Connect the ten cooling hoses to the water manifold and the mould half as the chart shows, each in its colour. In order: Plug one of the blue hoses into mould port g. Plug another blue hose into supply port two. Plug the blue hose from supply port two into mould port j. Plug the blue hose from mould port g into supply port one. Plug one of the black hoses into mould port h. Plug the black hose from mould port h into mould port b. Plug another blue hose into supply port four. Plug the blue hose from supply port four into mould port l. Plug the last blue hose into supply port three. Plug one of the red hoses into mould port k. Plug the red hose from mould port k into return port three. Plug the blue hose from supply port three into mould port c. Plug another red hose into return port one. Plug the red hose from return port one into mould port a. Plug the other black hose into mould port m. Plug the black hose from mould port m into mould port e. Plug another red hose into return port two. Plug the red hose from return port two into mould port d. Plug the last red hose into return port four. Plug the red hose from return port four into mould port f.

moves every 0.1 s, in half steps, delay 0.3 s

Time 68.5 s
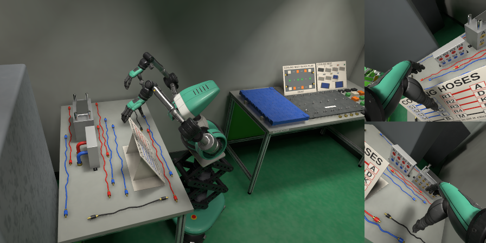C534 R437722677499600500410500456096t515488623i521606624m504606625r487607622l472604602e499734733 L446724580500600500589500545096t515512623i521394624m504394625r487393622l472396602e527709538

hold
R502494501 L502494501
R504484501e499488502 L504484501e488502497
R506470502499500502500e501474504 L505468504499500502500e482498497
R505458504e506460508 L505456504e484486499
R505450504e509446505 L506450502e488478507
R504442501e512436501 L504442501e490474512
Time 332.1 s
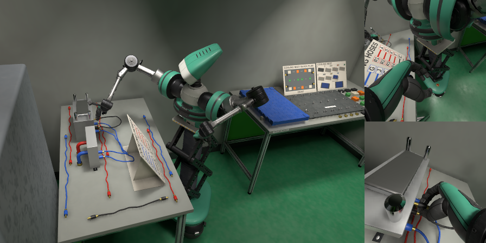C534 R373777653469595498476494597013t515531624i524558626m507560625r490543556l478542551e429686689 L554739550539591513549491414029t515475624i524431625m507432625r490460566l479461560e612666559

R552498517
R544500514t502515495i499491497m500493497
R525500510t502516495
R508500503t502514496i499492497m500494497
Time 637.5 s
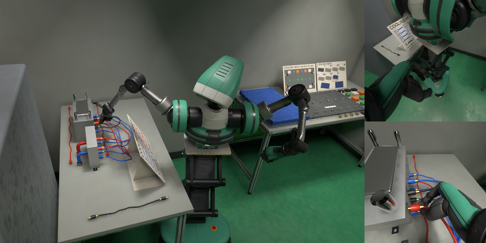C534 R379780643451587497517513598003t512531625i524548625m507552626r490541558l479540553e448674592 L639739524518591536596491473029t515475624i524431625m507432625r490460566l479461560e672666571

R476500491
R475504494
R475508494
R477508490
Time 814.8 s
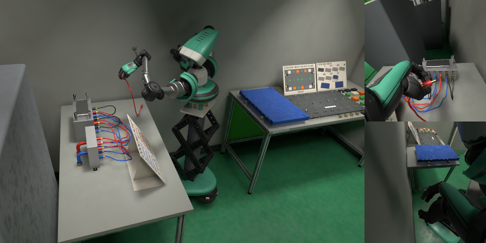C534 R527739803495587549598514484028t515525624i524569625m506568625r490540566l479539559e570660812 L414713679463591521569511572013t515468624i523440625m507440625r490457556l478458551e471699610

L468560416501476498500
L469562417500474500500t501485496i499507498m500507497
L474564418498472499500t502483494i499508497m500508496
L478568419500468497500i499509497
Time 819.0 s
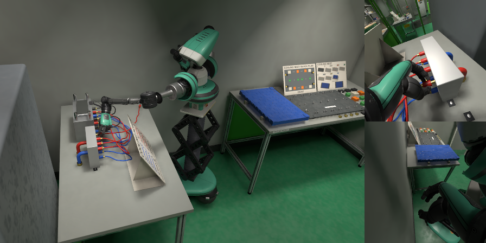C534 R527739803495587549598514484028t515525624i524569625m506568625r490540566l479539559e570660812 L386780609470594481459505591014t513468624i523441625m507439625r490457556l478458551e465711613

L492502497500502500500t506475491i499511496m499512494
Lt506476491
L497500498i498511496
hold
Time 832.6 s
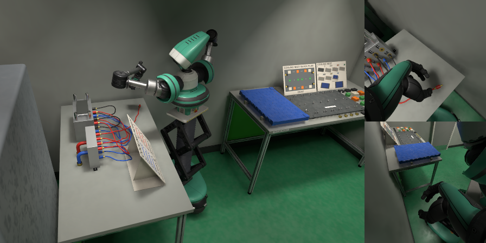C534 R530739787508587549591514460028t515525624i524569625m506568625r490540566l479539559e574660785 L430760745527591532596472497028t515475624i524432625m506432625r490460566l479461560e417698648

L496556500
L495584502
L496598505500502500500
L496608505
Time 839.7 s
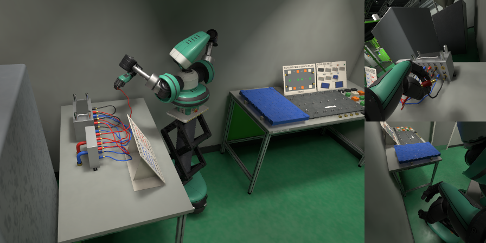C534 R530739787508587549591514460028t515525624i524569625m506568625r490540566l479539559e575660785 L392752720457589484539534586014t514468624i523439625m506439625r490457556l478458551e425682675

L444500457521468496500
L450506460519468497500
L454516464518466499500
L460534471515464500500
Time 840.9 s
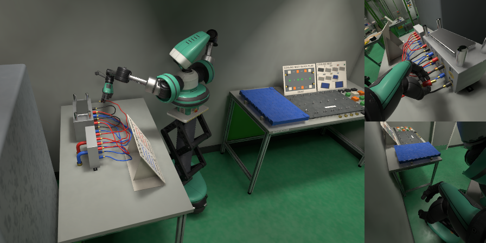C534 R530739787508587549591514460028t515525624i524569625m506568625r490540566l479539559e575660785 L370775704470594485471505596013t514467624i523440625m506439625r490457556l478458551e418701670

hold
hold
hold
hold
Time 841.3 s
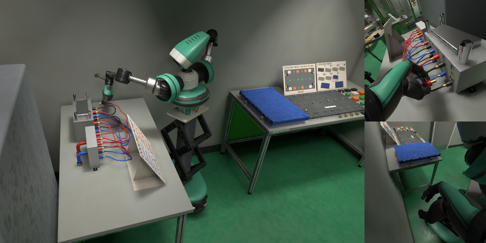C534 R530739787508587549591514460028t515525624i524569625m506568625r490540566l479539559e575660785 L371777704470594485469506595014t514468624i523440625m507439625r490457556l478458551e418702671

L500498500
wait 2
L487504495500498500500
L474508489499496502500
L462512482498492504500
L457512478498490504500
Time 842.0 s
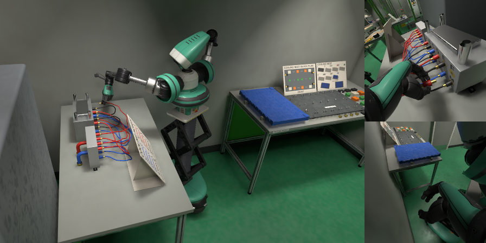C534 R530739787508587549591514460028t515525624i524569625m506568625r490540566l479539559e575660785 L370777704470594485469505595014t514468624i523440625m507439625r490457556l478458551e418703671

L459510479498492504500
L467506484t502487496m499507497
L474502489t502488496
L481500494501500503500
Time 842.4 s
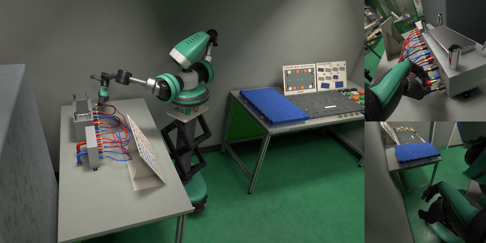C534 R530739787508587549591514460028t515525624i524569625m506568625r490540566l479539559e575660785 L361779700469593482463506593014t514468624i523440625m507439625r490457556l478458551e418707674

L486500497t502489497
L491500496
hold
hold
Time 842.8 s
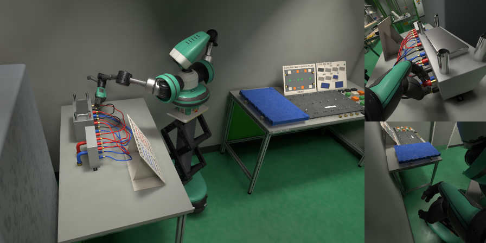C534 R530739787508587549591514460028t515525624i524569625m506568625r490540566l479539559e575660785 L357780698468593482463505593014t514468624i523440625m506439625r490457556l478458551e418709675

hold
L493500497500494500500t502484495i499506497m500508496
L486500497500490500500i499507497
L486500497500490500500t503482494m500509496
L487500495t505479493i499508498m499510496
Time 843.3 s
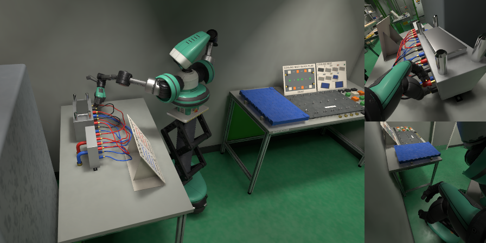C534 R530739787508587549591514460028t515525624i524569625m506568625r490540566l479539559e575660785 L356780698468593482463505593014t514468624i523440625m506439625r490457556l478458551e418710676

Lt506477492i499509497m499512495
L490502494500502500500t507476491
Li499510496
Lm499513494
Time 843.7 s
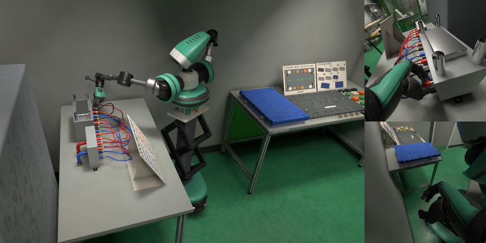C534 R531739787508587549591514460028t515525624i524569625m506568625r490540566l479539559e575660785 L354779698469593480458505590013t512467624i523441625m506439625r490457556l478458551e419712679

hold
hold
hold
hold
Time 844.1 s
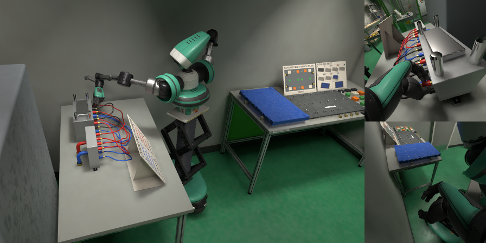C534 R531739787508587549591514460028t515525624i524569625m506568625r490540566l479539559e575660785 L354779698469593481459505591013t512467624i524441625m506439625r490457556l478458551e419712679

L499500497t505483495i499507498m500509496
L501502498t502495499i500502500m500503499
L504502500502492505500t500501500i500499500m500499500
L510502502505484509500t500501500i500499500m500499500
L518504503507474514500t500501500i500498500m500498500
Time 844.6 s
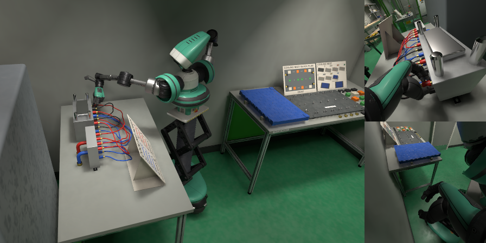C534 R530739787508587549591514460028t515525624i524569625m506568625r490540566l479539559e575660785 L354780698469593480458505591014t512468624i524440625m506438625r490457556l478458551e419712679

L524504505508468516500t500501500i500497500m500498500
L526502506508466518500t500502500i500497500m500497500
L524502505508466518500t500502499
L519502506505472515500t500502499
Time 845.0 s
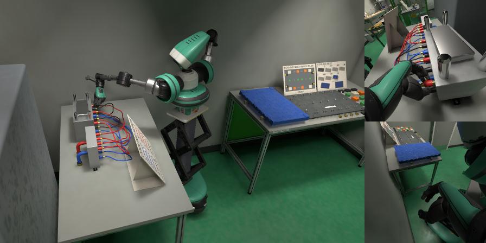C534 R530739787508587549591514460028t515525624i524569625m506568625r490540566l479539559e574660785 L357780698464591479444497583018t512470624i524438625m506436625r490457556l478458551e418711676

L514502503504478512500
L508502501t501500501i500499500r500500503l500501503
Lt502500501i500498500r500501504
Lr500502507l501502506
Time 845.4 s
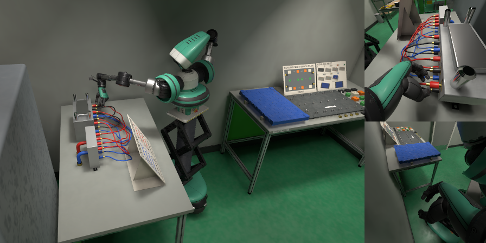C534 R530739787508587549591514460028t515525624i524569625m506568625r490540566l479539559e575660785 L361781699458587474429486569023t512473623i524436625m506434626r490457556l478458551e418710675

hold
Lt501497500i500502500m501503499r500501506l501501505
Lt501495500i500504500m501505499
Lt501495500m500505500
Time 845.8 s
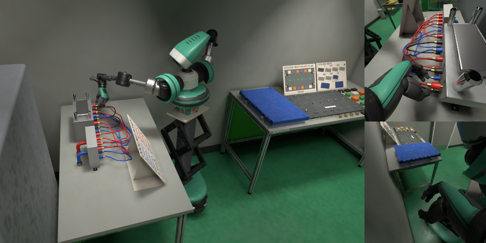C534 R530739787508587549591514460028t515525624i524569625m506568625r490540566l479539559e575660785 L361781699458587474429486569024t514473624i524435625m506434626r490459563l479460557e418710674

Lt501495500i499504500m500504500
Lt500495500i499504500m500504500
Lt500497500i500504500m500505500
Lt501500499i500504500m500505500
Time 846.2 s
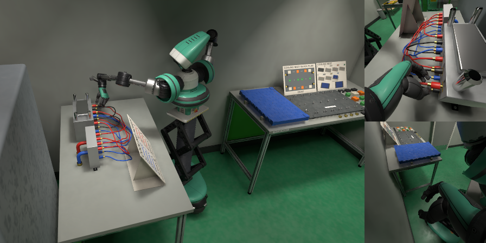C534 R530739787508587549591514460028t515525624i524569625m506568625r490540566l479539559e575660785 L361781699458587474429486569015t515469625i524439625m506439625r490460566l479461559e418710674

Li500504501m500505500
Li500504500m500506499
Lt501499500i500505500m500506499
Lt501499500i500506499m500506499
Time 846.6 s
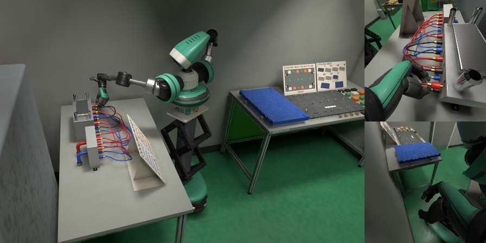C534 R530739787508587549591514460028t515525624i524569625m506568625r490540566l479539559e575660785 L362781699458587474429486569012t514469624i524444626m506443626r490460566l479461559e418710674

Lt501499500i500505499m500506499
Li500505499m500507499
Lt501497500i499500500m499503499
L498500499t501490498i499502499m499504497r500500499l500500499
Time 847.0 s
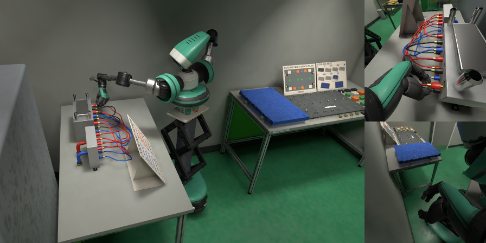C534 R530739787508587549591514460028t515525624i524569625m506568625r490540566l479539559e575660785 L362781699458587474429486569008t514471625i524449625m507447626r490460566l479461559e418710674

Lt502484496i498505498m499507496r500500497l500500497
Lt503481495i498507498m499509496
Lr500500497
Li498507497r500500497l501499498
Lt503482495i498508497m499509496l501499498
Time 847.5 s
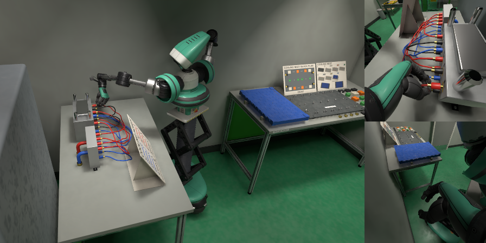C534 R530739787508587549591514460028t515525624i524569625m506568625r490540566l479539559e575660785 L361781699458587474429486569006t514470625i524450625m507448626r490460564l479461558e418710674

Lr500500497l501499498
L493500497l500500498
L485500494r500499497l500500498
L481502494
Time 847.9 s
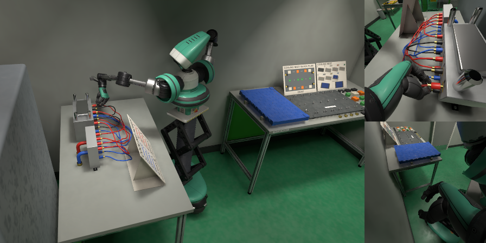C534 R530739787508587549591514460028t515525624i524569625m506568625r490540566l479539559e575660785 L362781699458587474429486569005t514470625i524451625m506449626r490460561l479460555e418710674

L477502493t504482495m499509496r500499498l500499498
L476504490
L474504489r500499498
L475502492
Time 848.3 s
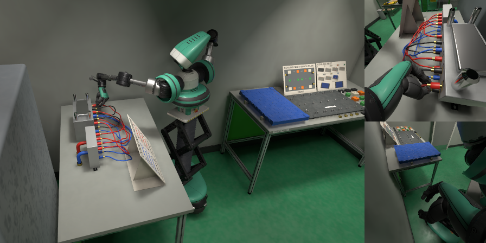C534 R531739787507587549591515460028t515525624i524569625m506568625r490540566l479539559e575660785 L361780699458587474429486569004t512468625i524450625m506449626r490459558l479459552e418711676

L474500494t504486496i498508497m500509496r499499499
L478500491t504491498i499506498m501507497r499499501l500500501
L479500487r500500502l500500502
L480504485
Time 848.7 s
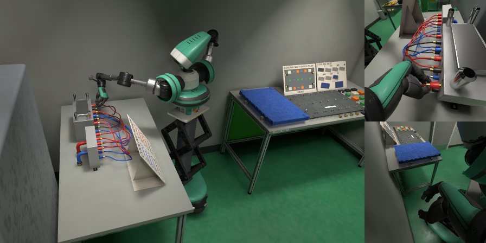C534 R532739787507587549591515460028t515525624i524569625m506568625r490540566l479539559e575660785 L360780700459587474429486569004t512467624i524449626m505448626r490458556l478459551e419712677

L481506483r500501502l501501502
L479506487
L480506492
Lt504489497i498507497m499509496
